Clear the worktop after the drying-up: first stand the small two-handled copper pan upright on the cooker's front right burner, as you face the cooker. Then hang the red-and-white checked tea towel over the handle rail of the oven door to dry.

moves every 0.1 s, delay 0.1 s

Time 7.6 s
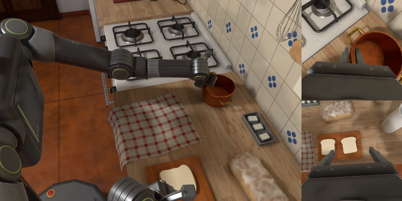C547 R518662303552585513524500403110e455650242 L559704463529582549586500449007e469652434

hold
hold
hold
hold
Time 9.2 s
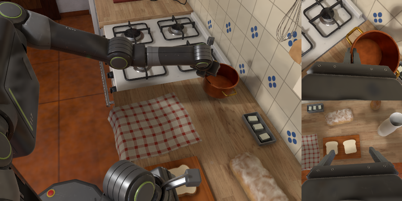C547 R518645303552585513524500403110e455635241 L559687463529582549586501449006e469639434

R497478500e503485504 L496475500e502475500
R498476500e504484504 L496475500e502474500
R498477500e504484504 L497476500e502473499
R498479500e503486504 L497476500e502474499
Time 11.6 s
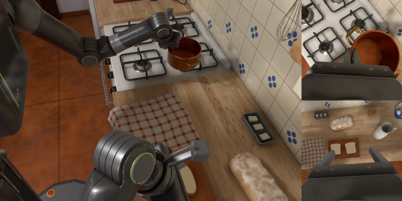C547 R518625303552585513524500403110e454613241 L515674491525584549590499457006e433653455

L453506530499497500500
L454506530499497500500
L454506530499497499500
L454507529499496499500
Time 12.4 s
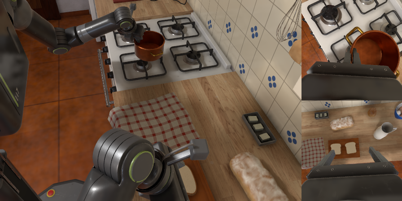C547 R518625303552585513524500403110e455613242 L478684515520585549593499463005e397656477

L480526512
L486525507
L491520504
L495510501
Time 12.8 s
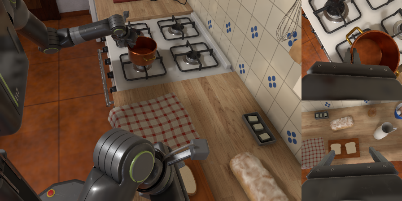C547 R518625303552585513524500403110e455613242 L472695519520585549593499464005e391657477

L498501499500500499500
hold
hold
hold
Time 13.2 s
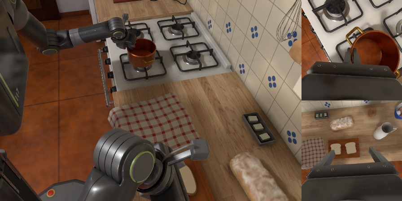C547 R518625303552585513524500403110e455613242 L472697520519585549593499465006e390657476

hold
L500497498
hold
L500497498
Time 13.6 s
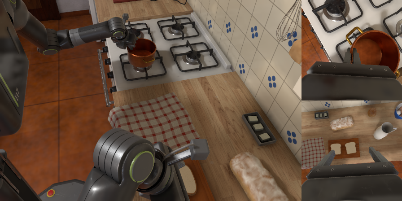C547 R518625303552585513524500403110e455613242 L472697519519585549593499465006e390658476

hold
hold
hold
L499499499
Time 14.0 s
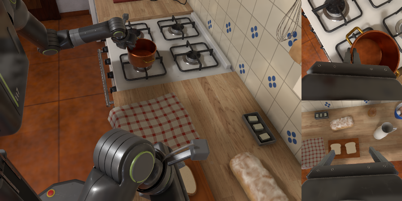C547 R518625303552585513524500403110e455613242 L472696519519585549593499465006e390658476

L499501499
L499503499
L499503499
L499504500
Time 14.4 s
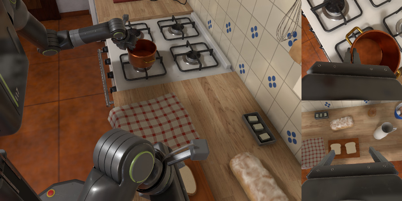C547 R518625303552585513524500403110e455613242 L472698519520585549593498464005e390658476

L499505500
L499496500
hold
hold
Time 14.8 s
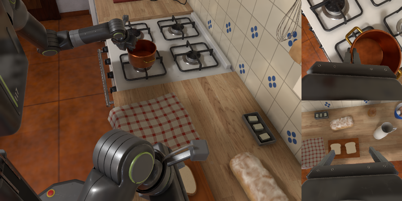C547 R518625303552585513524500403110e455613242 L472698519520585549593499465005e390658475

hold
hold
L498498499500500499500
L498499500
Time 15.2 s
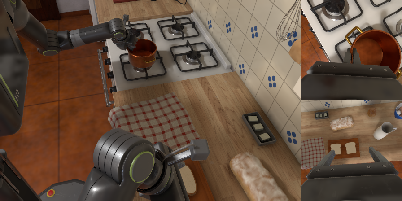C547 R518625303552585513524500403110e455613242 L472698519520585549593499465005e390658475

L499500500
L499501500501500501537
hold
hold
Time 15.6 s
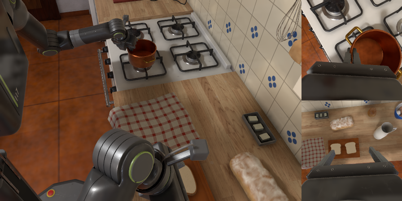C547 R518625303552585513524500403110e455613242 L472698519519585549593499464005e390658475

hold
hold
hold
hold
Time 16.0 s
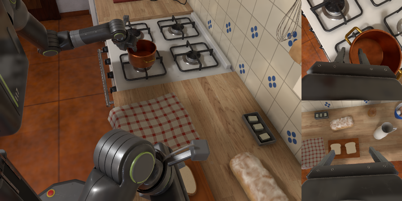C547 R518625303552585513524500403110e455613242 L472698519519585549593499464042e390658475

hold
hold
hold
hold
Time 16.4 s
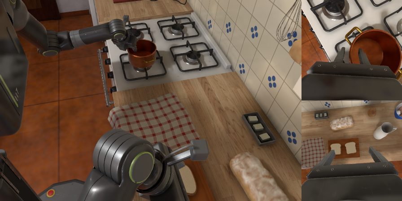C547 R518625303552585513524500403110e455613242 L472698519519585549593500464042e390658475

hold
L499500501
hold
hold
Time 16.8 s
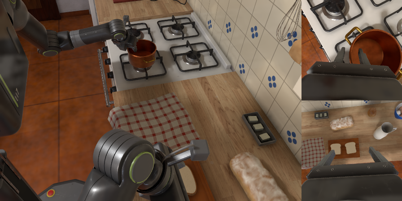C547 R518625303552585513524500403110e455613242 L472699519519585549593500464042e390658475

hold
L497488496499500499500
L496476492
L495469491
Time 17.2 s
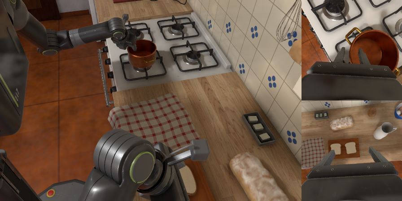C547 R518625303552585513524500403110e455613242 L472695518520585549593499464042e390658476

L497467488499499500507
L502472478497497499500
L509481466494495498518
L515491456492493497500
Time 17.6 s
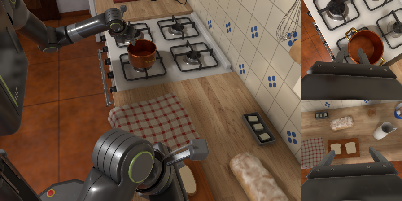C547 R518625303552585512524500403110e455613242 L472683510520586546594496467042e390656478

L518499451490492497529
L519502450490492496500
L520502450490492495513
L520503451489492495500
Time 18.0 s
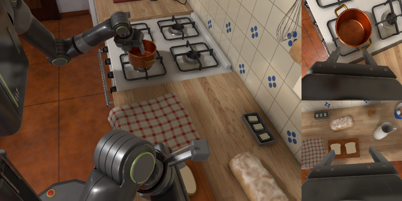C547 R518625303552585513524500403110e455613242 L480682488520591536597487480078e402662465

L521504452488492495508
L521507452488492496500
L520509452488492497506
L519511451487492499500
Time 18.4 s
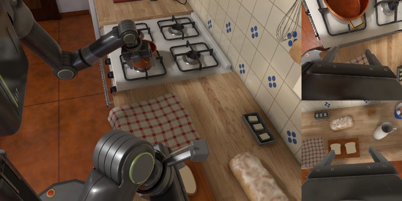C547 R518625303552585513524500403110e455613242 L490685466522595522598479495095e412666448

L517512451487491501504
L515513451487491503500
L514514452487492504503
L514515452488492505500
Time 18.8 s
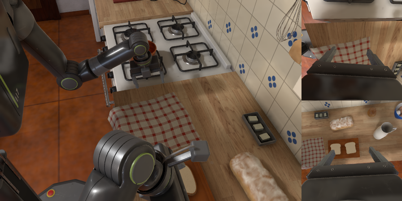C547 R518625302552585513524500403110e455613242 L499691441516599504598484515102e422664430

L514515452488491506504
L515515453489491505500
L514517455490492504500
L511523464492494503500
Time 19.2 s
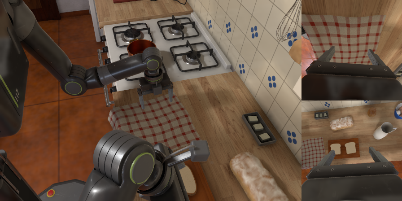C547 R518625303552585513524500403110e455613242 L505698422509599491596494528106e428661423

L508527475494496502500
L503527488496497501500
L500522497
L499512501
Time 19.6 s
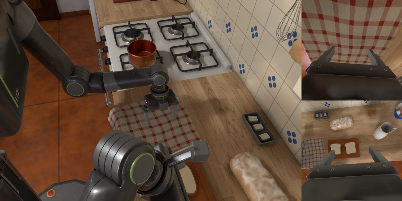C547 R518625303552585513524500403110e455613242 L508709413506598484594500534106e431659419

L499503501
hold
hold
hold
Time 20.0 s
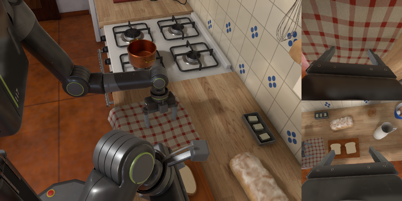C547 R518625303552585513524500403110e455613242 L508712413506598484594500534106e431659419

L498501501
hold
L499500500
L499500500
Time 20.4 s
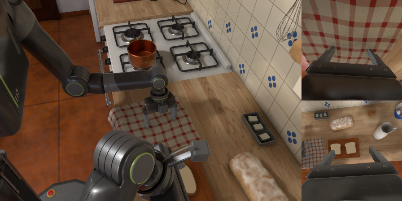C547 R518625303552585513524500403110e455613242 L508712413506598483594500534106e431659419

L499501500
hold
L499500501
L499500501
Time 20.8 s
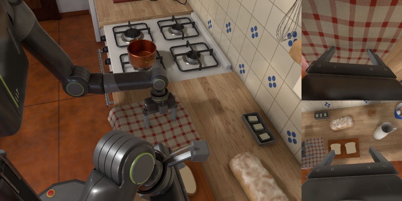C547 R518625303552585513524500403110e455613242 L508713412506598484594500534106e431659419

L498501501
L498501501500500500490
L499500500
L499500500500500500490
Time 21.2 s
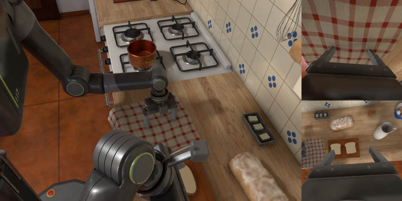C547 R518625303552585513524500403110e455613242 L508713412506598484594500534106e431659419

L498501501
L498502501500500499490
L498502501500500499490
L499502501500500500490
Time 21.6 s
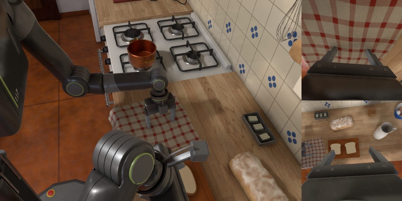C547 R518625302552585513524500403110e455613242 L508713412506598484594500534087e431659419

L499503501500500500490
L499502501500500499490
L499502501500500500490
L499502501500500500490
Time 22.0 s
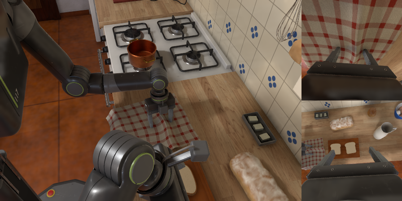C547 R518625303552585513524500403110e455614242 L508713412506598483594500534068e431659419

L498502501500500499490
L498502501500500499490
L498502501500500500490
L499502501500500500490
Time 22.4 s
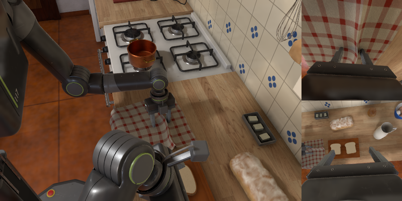C547 R518625303552585513524500403110e455613242 L508713412506598483594500534047e431659419

L499503501500500500490
L498503501500500500490
L498502501500500500490
L498502501500500500490
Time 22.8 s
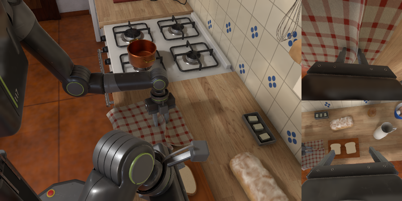C547 R518625302552585513524500403110e455613242 L508713412506598484594500534029e432659419

L498503501500500499490
L498503501500500499490
L497503501500500500491
L497503501500500501492
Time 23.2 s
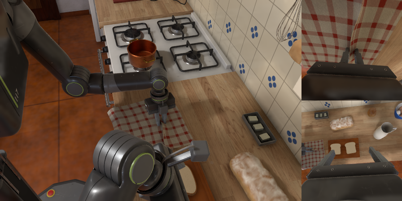C547 R518625303552585513524500403110e455613242 L509713412507598484594499534012e431659419

L497503501500500501494
L497503501500500500495
hold
hold
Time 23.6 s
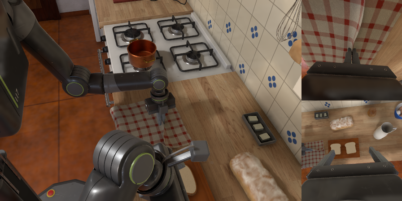C547 R518625303552585513524500403110e455613242 L509713413507598484594499534003e431659419

hold
hold
hold
hold
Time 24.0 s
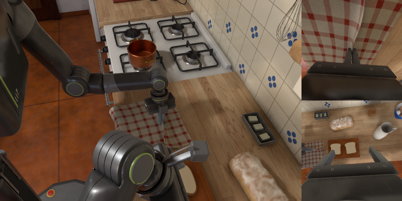C547 R518625302552585513524500403110e455613242 L509713413507598484594499534003e431659419

hold
hold
hold
hold
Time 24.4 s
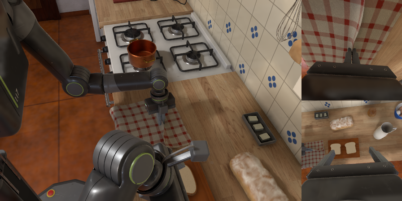C547 R518625303552585513524500403110e455613242 L509713413507598484594499534003e431659419

hold
L497502501
L497499501
L497494501
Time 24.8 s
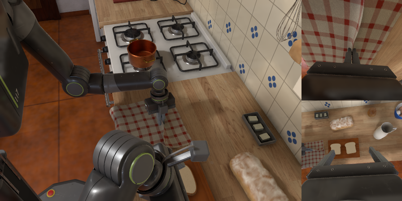C547 R518625303552585513524500403110e455613242 L508713413507598484594499534003e431659419

L498490501499500500500
L497486501498500499500
L495479504497499497500
L492471508496498495500
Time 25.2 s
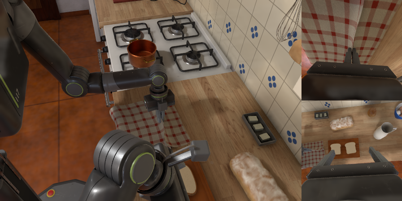C547 R518625303552585513524500403110e455613242 L507707413509598481594498535003e429660419

L487465512494499493500
L482464515494499492500
L476468519495499491500
L470473523496500491500
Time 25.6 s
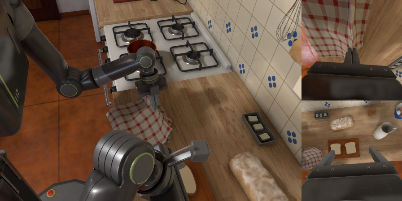C547 R518625303552585513524500403110e455613242 L502693418519595474593491537003e423663422

L464481526497500493500
L460489529499499494500
L457496529500500496500
L455499528501501498500
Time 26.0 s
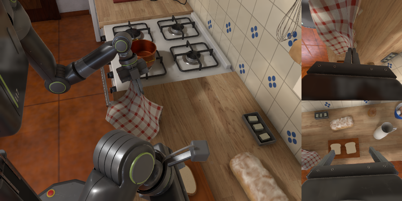C547 R518625303552585513524500403110e455613242 L486686430530591472591482538003e408669433

L455501528502502500500
L455501528502503502500
L454501528503504504500
L454502528503505505500
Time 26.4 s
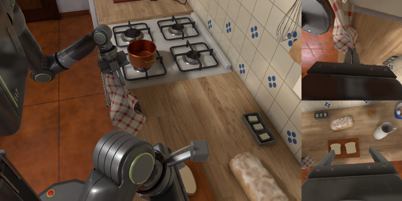C547 R518625303552585513524500403110e455613242 L464686444527593475593482533003e384669453

L454504529504505507500
L455505531504505508500
L457506533504505508500
L459507535504504509500
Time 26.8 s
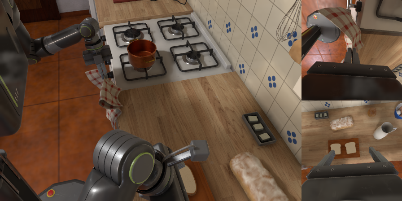C547 R518625303552585513524500403110e455613242 L446688456516596478596490526003e371662467

L462510537503503509500
L464512538502503508500
L466513540502502507500
L469514541501501506500
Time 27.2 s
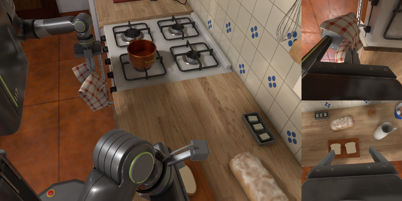C547 R518625303552585513524500403110e455613242 L430693472503598482598501521003e357648482

L472516541501501505500
L474518541501501504500
L476520541500500502500
L479521541500499499500
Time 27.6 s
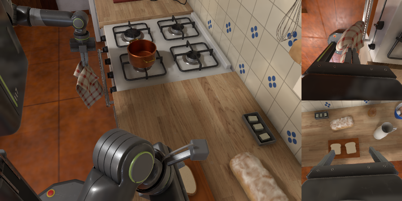C547 R518625303552585513524500403110e455613242 L419701491495598483598508520003e350635491

L483523540500498497500
L486523537500498496500
L490519529501498495500
L494513519502498496500
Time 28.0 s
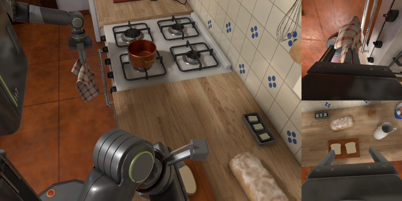C547 R518625303552585513524500403110e455614242 L412712509502598482597502523003e348630493

L496507509501499498500
hold
hold
hold
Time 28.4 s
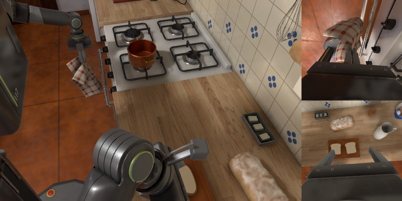C547 R518625303552585512524500403110e455614242 L411714512504598482597501524003e348631493

hold
hold
L500499499
hold
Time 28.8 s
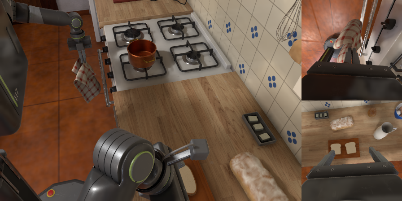C547 R518625303552585513524500403110e455614242 L411714512504598483597501524003e348631493

hold
hold
hold
L499499499
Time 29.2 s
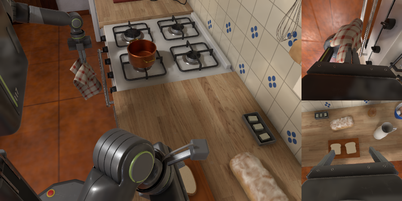C547 R518625303552585513524500403110e455614242 L411714512504598483597501524003e348631493

hold
hold
hold
hold
